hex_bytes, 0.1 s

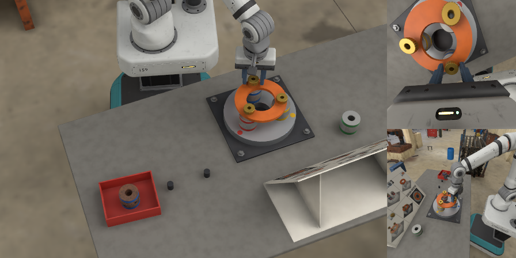R 140 1453 1158, 1 100 0, -100 1 8, 40. Camera 1559, -2 83 56, 100 2 0

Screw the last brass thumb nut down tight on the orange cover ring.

8008008008018057EEFFF
